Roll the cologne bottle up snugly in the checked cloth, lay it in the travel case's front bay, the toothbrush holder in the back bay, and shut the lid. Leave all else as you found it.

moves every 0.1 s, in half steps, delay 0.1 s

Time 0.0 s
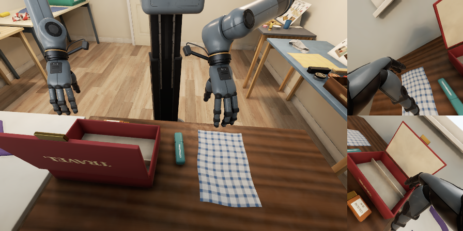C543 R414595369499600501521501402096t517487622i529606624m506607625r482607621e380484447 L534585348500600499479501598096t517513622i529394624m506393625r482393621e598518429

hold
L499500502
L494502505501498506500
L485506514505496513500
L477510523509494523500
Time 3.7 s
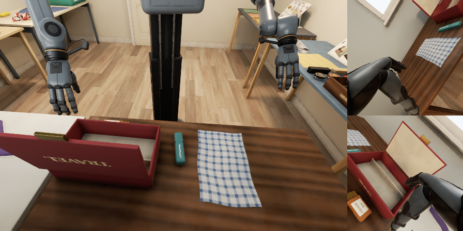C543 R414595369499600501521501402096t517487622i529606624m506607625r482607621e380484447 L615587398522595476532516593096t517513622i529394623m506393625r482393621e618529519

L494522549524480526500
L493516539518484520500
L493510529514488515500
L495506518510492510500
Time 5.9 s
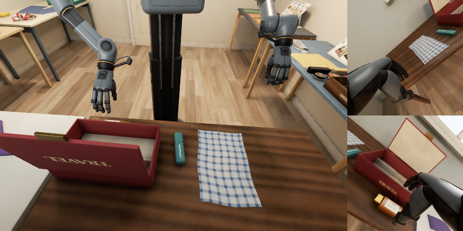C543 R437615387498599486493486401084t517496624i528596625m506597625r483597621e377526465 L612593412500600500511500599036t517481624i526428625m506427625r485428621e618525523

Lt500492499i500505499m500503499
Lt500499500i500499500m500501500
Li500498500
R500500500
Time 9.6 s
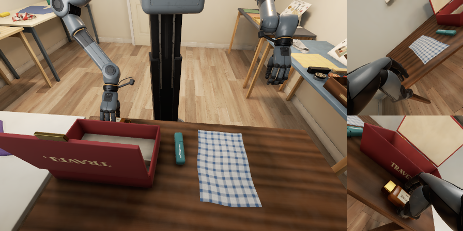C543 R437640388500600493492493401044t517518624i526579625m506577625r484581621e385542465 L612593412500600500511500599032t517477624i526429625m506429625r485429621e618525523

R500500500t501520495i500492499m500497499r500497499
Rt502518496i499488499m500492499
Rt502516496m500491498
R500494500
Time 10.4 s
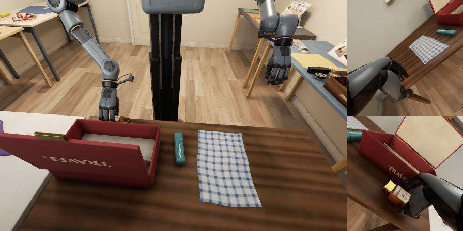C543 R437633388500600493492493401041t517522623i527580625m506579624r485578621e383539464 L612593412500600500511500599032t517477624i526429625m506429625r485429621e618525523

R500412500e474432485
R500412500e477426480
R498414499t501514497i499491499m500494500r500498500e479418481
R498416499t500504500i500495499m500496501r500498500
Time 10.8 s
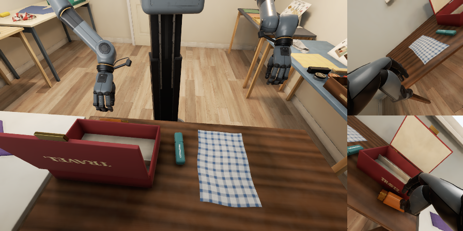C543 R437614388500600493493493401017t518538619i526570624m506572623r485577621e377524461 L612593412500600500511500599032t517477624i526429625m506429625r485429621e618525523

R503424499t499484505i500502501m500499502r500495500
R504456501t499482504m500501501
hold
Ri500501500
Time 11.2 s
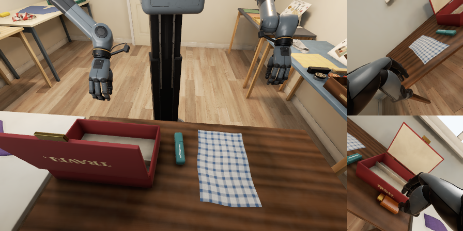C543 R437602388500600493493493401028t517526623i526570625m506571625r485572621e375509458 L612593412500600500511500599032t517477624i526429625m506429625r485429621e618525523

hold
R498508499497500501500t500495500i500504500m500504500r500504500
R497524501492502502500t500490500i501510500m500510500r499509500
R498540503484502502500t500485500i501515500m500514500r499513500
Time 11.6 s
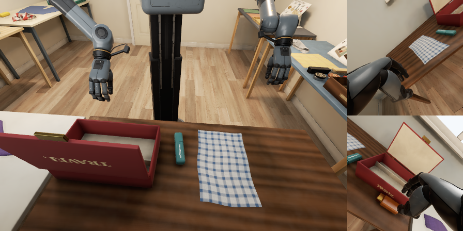C543 R437603387499600491493491401036t517521623i526573625m506573625r485574621e375510458 L612593412500600500511500599032t517477624i526429625m506429625r485429621e618525523

R495552504480502501500t500488500m500512500r499511500
R495558504480502501500
R496560502480504501500
R498556499484502502500e521560522
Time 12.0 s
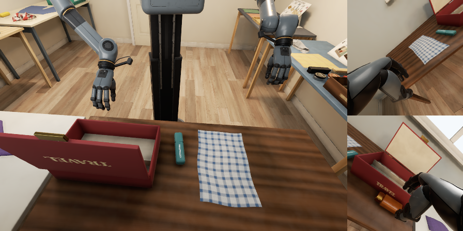C543 R436614387498597477491477403063t517507623i527586625m506587625r484586621e377525466 L612593412500600500511500599032t517477624i526429625m506429625r485429621e618525523

R501552496e517542507
R501548491e516536498
R500546490
R498544492
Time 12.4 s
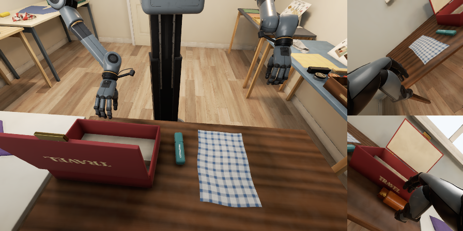C543 R436626386497596473491472404064t517507623i527586625m506587625r484587621e381536469 L612593412500600500511500599032t517477624i526429625m506429625r485429621e618525523

R499540494
R501534496
R499524497
R498520499
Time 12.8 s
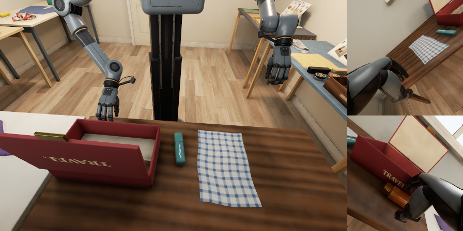C543 R436634385497596472491472404064t517507623i527586625m506587625r484587621e385543469 L612593412500600500511500599032t517477624i526429625m506429625r485429621e618525523

R500518500
R500514500
R500508500
hold
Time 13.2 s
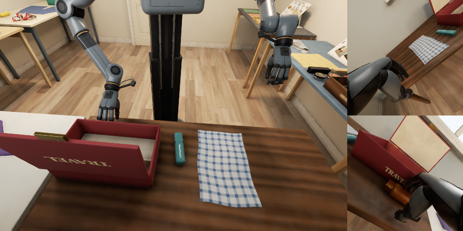C543 R435637385497596473491472404064t517507623i527586625m506587625r484587621e386545469 L612593412500600500511500599032t517477624i526429625m506429625r485429621e618525523

hold
R500502500
R500506500
hold
hold
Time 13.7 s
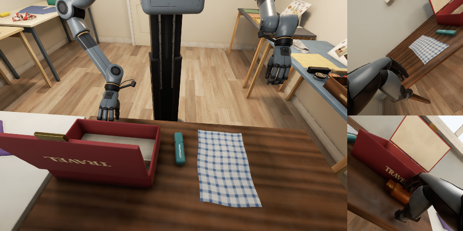C543 R435638385497596472490472404064t517507623i527586625m506588624r484587621e387546469 L612593412500600500511500599032t517477624i526429625m506429625r485429621e618525523

Rm500499500
hold
R501504503m500499501
R501504513m500499501
R502504526
R502504533m500497500e495490511
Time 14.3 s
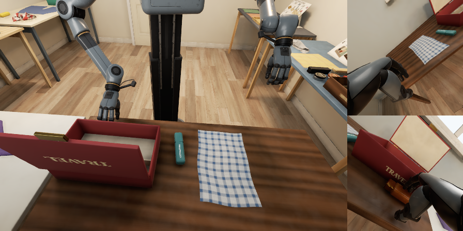C543 R436638385497596472491472405065t517507623i527586625m506589625r484587621e387546470 L612593412500600500511500599032t517477624i526429625m506429625r485429621e618525523

R502504536m500496500e493490510
R502502533
R501500530m500495500
R500492517m500497500
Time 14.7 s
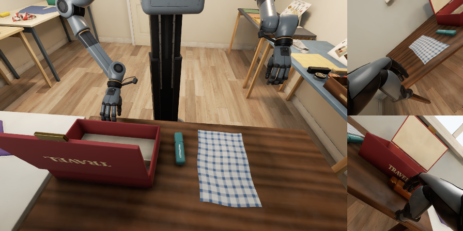C543 R436638392497596472491472405064t517507623i527586625m506588625r484587621e386544472 L612593412500600500511500599032t517477624i526429625m506429625r485429621e618525523

R499482504m500501500
R500486500
hold
hold
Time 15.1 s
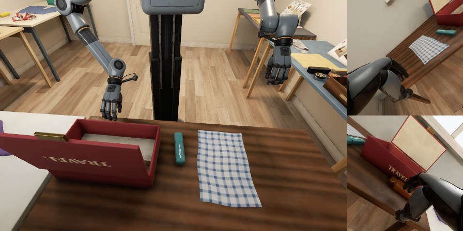C543 R437636395497596473490472404063t517507623i527586625m506586625r484587621e384542474 L612593412500600500511500599032t517477624i526429625m506429625r485429621e618525523

R505500486t500498500i500502500m500502500r500502500
R512502475t500492500i501508500m500508500r499508500
R515502471t500490500i501510500m500510500r499510500
R515502471
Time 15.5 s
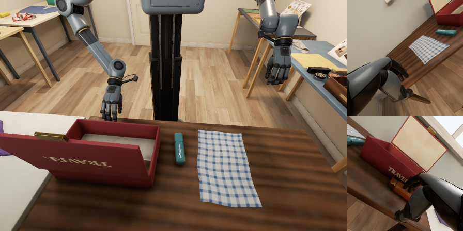C543 R438636392497596473491472404069t517504623i527589625m506589625r484589621e385544472 L612593412500600500511500599032t517477624i526429625m506429625r485429621e618525523

R512502472
R510502475
R505500479e504506483
R501500481e501502484
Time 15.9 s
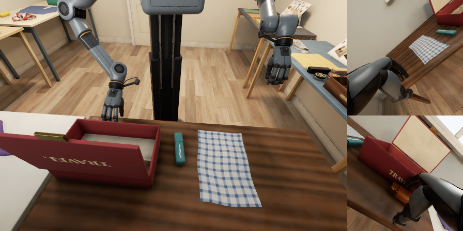C543 R440636386497596473491473404084t517496623i528597625m506597625r483597621e388547470 L612593412500600500511500599032t517477624i526429625m506429625r485429621e618525523

R497500479
R499500480m500503499
R499500480
R499500480m500504499
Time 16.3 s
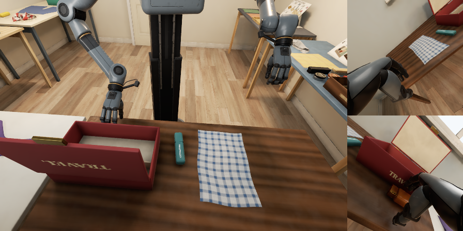C543 R440636382497596473490472404083t517496623i528597625m506595625r483597621e388548467 L612593412500600500511500599032t517477624i526429625m506429625r485429621e618525523

R496498481
R498498482m500504500
Rm500504500
R501500496
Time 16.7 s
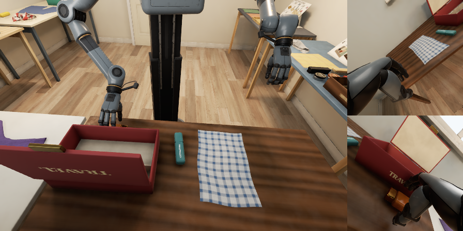C543 R440636378497596473490472404083t517496623i528597625m506596624r483597621e389548465 L612593412500600500511500599032t517477624i526429625m506429625r485429621e618525523

hold
hold
hold
R492498504506498499500
R484496509513496499500
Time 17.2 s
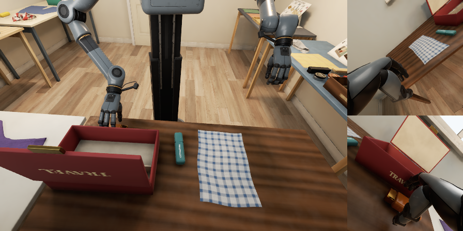C543 R440636378497596473490473404084t517496623i528597625m506597625r483597621e389549465 L612593412500600500511500599032t517477624i526429625m506429625r485429621e618525523

R479496513518496498500
R478500514521494497500m500499500
R482510509518496498500m500498500
R489522502514498500500
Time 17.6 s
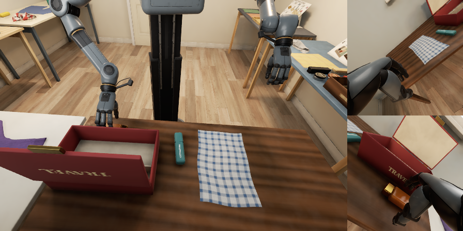C543 R435636380500599486494486401085t517496623i528597625m506599624r483597621e385542463 L612593412500600500511500599032t517477624i526429625m506429625r485429621e618525523

R493526500512500501500
R498520499510500500500
R498512499
hold
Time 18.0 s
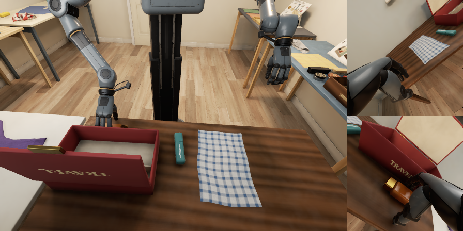C543 R434641381500600494494494400084t517496623i528597625m506598624r483597621e385542460 L612593412500600500511500599032t517477624i526429625m506429625r485429621e618525523

hold
hold
R500500500503500499500t500507500i500495500m500494500r501494500
Rt500513500i499489500m500488500r501488500
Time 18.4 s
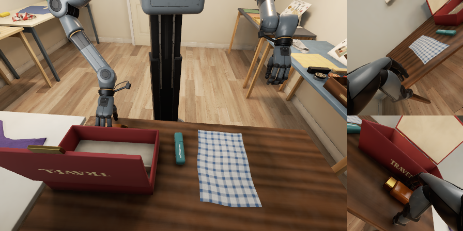C543 R434641381500600494494494400084t517497623i528596625m506597624r483597621e385542460 L612593412500600500511500599032t517477624i526429625m506429625r485429621e618525523

R500500500t500513500i499489500m500488500r501487500
R499500502502500501500t500513500i500501500m500488500r501488500
R499500502503500499500t500512500m500488500r501488500
Rt500511500m500488500r501488500
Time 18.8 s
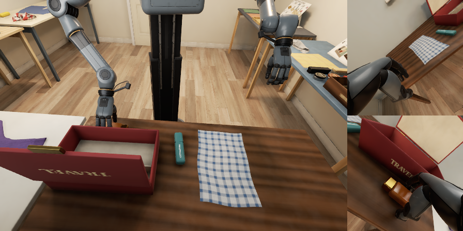C543 R434641381500600496494496400057t517512623i527589625m506583624r484581621e385542459 L612593412500600500511500599032t517477624i526429625m506429625r485429621e618525523

R500500500502500501500t500509500i500502500m500502500r501490500
R500500500502500501500t500498500i500498500m500501500r500505500
R500500500503500499500t500505499i500494500m500499499
Rt501512497i499490500m500495499
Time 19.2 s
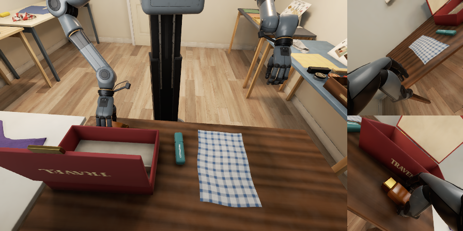C543 R434641381500600498494498400051t517518624i528591625m506579625r485576621e385541458 L612593412500600500511500599032t517477624i526429625m506429625r485429621e618525523

Rt501518497i499488500m500493499r500498500
R501498498503500499500i499490500m500491499r500497500
Rt501515497i499492499m500488498
R500500500t501516496m500487497r500497500
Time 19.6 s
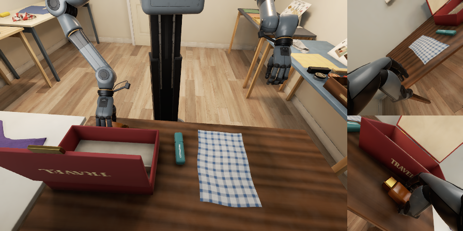C543 R434641381500600499494499400042t517522623i527583625m506579625r485577621e384541458 L612593412500600500511500599032t517477624i526429625m506429625r485429621e618525523

Ri500492499
Rt501517496m500488498r500497500
hold
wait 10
R500484500e492482490
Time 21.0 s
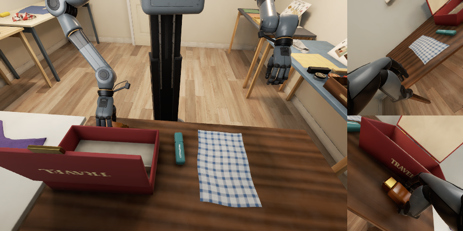C543 R434641381500600499494499400041t517521623i527581625m506577625r485575621e384541457 L612593412500600500511500599032t517477624i526429625m506429625r485429621e618525523

R500466500e485470490 L497500501
R500454500
R500448500
R500432500 L497500501
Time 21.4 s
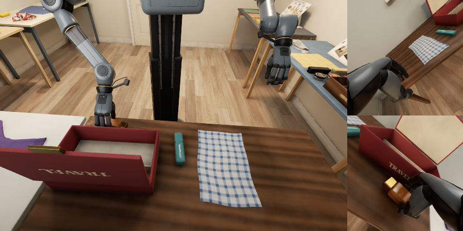C543 R434635381500600500494500400041t517521623i527581625m506577625r485575621e382536456 L611593412500600500511500599032t517477624i526429625m506429625r485429621e618525523

R500418500 L497500501
R500412500
R498410499e484412482 L497500501
R500408500 L496500499
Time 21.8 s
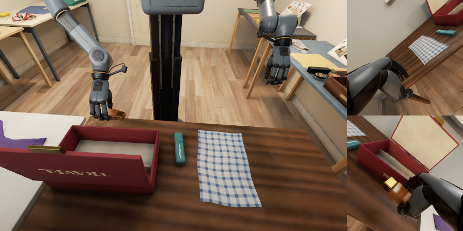C543 R434619381500600500494500400041t517521623i527581625m506577625r485575621e377523455 L611593412500600500511500599032t517477624i526429625m506429625r485429621e618525523

R506408499
R525416502 L497500501
R549428502500498500500 L497500501
R577454504500496500500 L497500501
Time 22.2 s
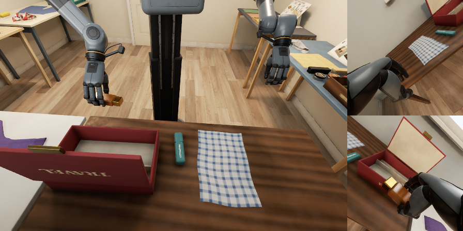C543 R436599381500600500494500400041t517521623i527581625m506577625r485575621e376503451 L610593412500600500511500599032t517477624i526429625m506429625r485429621e617526523

R599480504500494500500 L496500499
R610496505500492500500e525630471 L494500501
R614500507500492500500e544626457 L496500499
R614502507500492500500i500494500m500488497r500497499e559616453 L496500499
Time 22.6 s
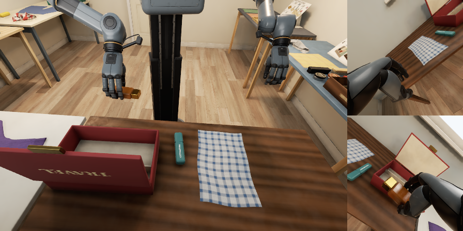C543 R456594382500600500498500400041t517521623i527581625m506577625r485575621e379520447 L609593412500600500511500599032t517477624i526429625m506429625r485429621e617526523

R615502508501492498500e570604451
R614500507501492498500e579590447 L497500501
R613500509500494500500e586578447
R611500508498494499500e593566452 L496500499
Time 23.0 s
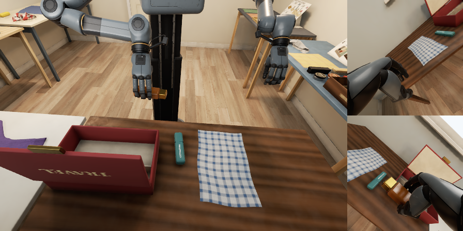C543 R481594383500600500503500400041t517521623i527581625m506577625r485574621e393544436 L609593412500600500511500599032t517477624i526429625m506429625r485429621e617526523

R611500508499494497500e596552454
R611502508501492498500e598542455 L497500501
R611500508500492500500e602534460 L497498501
R613500509500494500500e603526466
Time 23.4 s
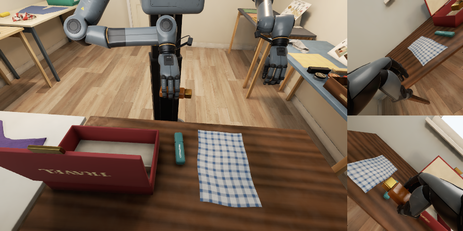C543 R505595385500600500508500400041t517521623i527581625m506577625r485574621e414556425 L608593412500600500511500599032t517477624i526429625m506429625r485429621e617527523

R613500509499494497500e602516470 L497500501
R611502508499492497500e601508476
R610502509500492500500e602502482 L497500501
R610502509500494500500e603496488
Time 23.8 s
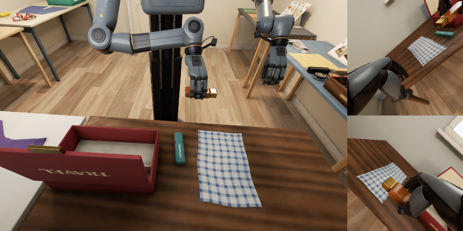C543 R530596386500600500513500401041t517521623i527581625m506577625r485574621e437560418 L607593412500600500511500599032t517477624i526429625m506429625r485429621e617527523

R608500508499494497500e599492492
R604500507499494497500e594486496 L497498501
R596502507499494497500e587482501 L497498501
R574500504499496497500t500518496i500494500r500499500
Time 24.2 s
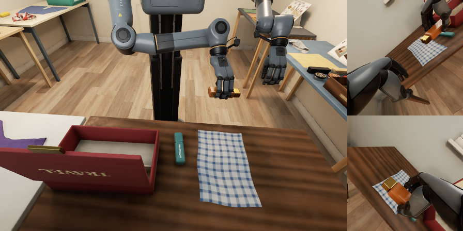C543 R553596388499600500517500402041t517521623i527581625m506577625r485574621e459558416 L607593412500600500511500599032t517477624i526429625m506429625r485429621e617527523

R547500503499496497500
R522500500 L497500501
hold
hold
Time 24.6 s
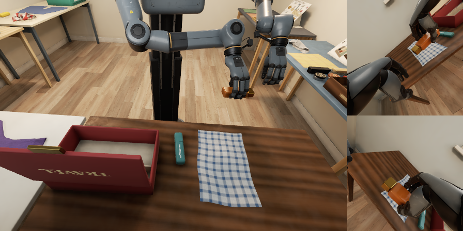C543 R565597388500600500520500402041t517521623i527581625m506577625r485575621e470555417 L607593412500600500511500599032t517477624i526429625m506429625r485429621e617527523

hold
B501500499
B509500494
B523500484
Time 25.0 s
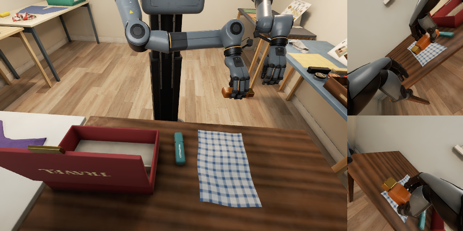C543 R565597388501600500520500402041t517521623i527581625m506577625r485575621e470555417 L607593412500600500511500599032t517477624i526429625m506429625r485429621e617527523

B538499473
R498506484 L500504483 B548498465
B552498463
R497502491 B549498467
